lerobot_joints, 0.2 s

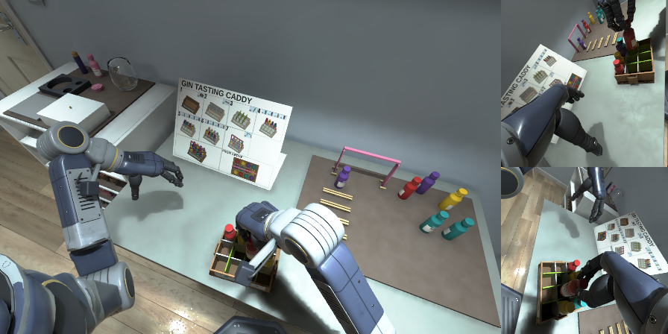R joints 2 11 -46 125 8 -96 4, 319 31 186, -1 -1 -100, 69 72 -1, 15, tips 15 30 124, 24 59 126, 6 60 125, -10 42 56, -22 42 51. L joints 43 29 -13 97 50 -115 -65, 427 300 183, 0 0 -100, -50 87 0, 96, tips 15 12 123, 21 -106 124, 4 -106 125, -13 -107 122, -28 -104 102. Torso joints 635. Base. Camera 108 10 711, 63 8 -78, 12 -99 0
{"right_j1.pos": 1.8, "right_j2.pos": 11.0, "right_j3.pos": -46.4, "right_j4.pos": 125.2, "right_j5.pos": 7.6, "right_j6.pos": -95.8, "right_j7.pos": 3.9, "right_grip.pos": 16, "right_thumb_x.pos": 15.2, "right_thumb_y.pos": 29.7, "right_thumb_z.pos": 124.2, "right_index_x.pos": 24.4, "right_index_y.pos": 59.1, "right_index_z.pos": 125.7, "right_middle_x.pos": 6.3, "right_middle_y.pos": 60.4, "right_middle_z.pos": 125.1, "right_ring_x.pos": -10.1, "right_ring_y.pos": 42.2, "right_ring_z.pos": 56.1, "right_little_x.pos": -21.8, "right_little_y.pos": 41.9, "right_little_z.pos": 51.2, "left_j1.pos": 43.1, "left_j2.pos": 29.1, "left_j3.pos": -13.4, "left_j4.pos": 96.6, "left_j5.pos": 49.6, "left_j6.pos": -115.4, "left_j7.pos": -65.2, "left_grip.pos": 100, "left_thumb_x.pos": 15.0, "left_thumb_y.pos": 12.0, "left_thumb_z.pos": 123.1, "left_index_x.pos": 21.1, "left_index_y.pos": -105.7, "left_index_z.pos": 124.2, "left_middle_x.pos": 4.0, "left_middle_y.pos": -106.2, "left_middle_z.pos": 125.3, "left_ring_x.pos": -12.5, "left_ring_y.pos": -106.9, "left_ring_z.pos": 121.5, "left_little_x.pos": -28.2, "left_little_y.pos": -104.4, "left_little_z.pos": 102.2, "t1.pos": 635.0, "forward.pos": 0.0, "left.pos": 0.0, "turn_left.pos": 0.0}

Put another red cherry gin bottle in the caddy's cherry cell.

{"right_j1.pos": 2.7, "right_j2.pos": 8.3, "right_j3.pos": -46.5, "right_j4.pos": 124.4, "right_j5.pos": 6.3, "right_j6.pos": -93.2, "right_j7.pos": 1.8, "right_grip.pos": 0, "right_thumb_x.pos": 16.1, "right_thumb_y.pos": 40.0, "right_thumb_z.pos": 121.4, "right_index_x.pos": 23.1, "right_index_y.pos": 53.3, "right_index_z.pos": 123.8, "right_middle_x.pos": 6.1, "right_middle_y.pos": 55.5, "right_middle_z.pos": 123.1, "right_ring_x.pos": -10.2, "right_ring_y.pos": 42.4, "right_ring_z.pos": 55.8, "right_little_x.pos": -21.2, "right_little_y.pos": 41.2, "right_little_z.pos": 51.4, "left_j1.pos": 43.1, "left_j2.pos": 29.1, "left_j3.pos": -13.4, "left_j4.pos": 96.6, "left_j5.pos": 49.5, "left_j6.pos": -115.4, "left_j7.pos": -65.2, "left_grip.pos": 100, "left_thumb_x.pos": 15.0, "left_thumb_y.pos": 12.0, "left_thumb_z.pos": 123.1, "left_index_x.pos": 21.1, "left_index_y.pos": -105.7, "left_index_z.pos": 124.2, "left_middle_x.pos": 4.0, "left_middle_y.pos": -106.2, "left_middle_z.pos": 125.3, "left_ring_x.pos": -12.6, "left_ring_y.pos": -106.9, "left_ring_z.pos": 121.5, "left_little_x.pos": -28.2, "left_little_y.pos": -104.4, "left_little_z.pos": 102.2, "t1.pos": 635.0, "forward.pos": 0.0, "left.pos": 0.1, "turn_left.pos": 0.0}
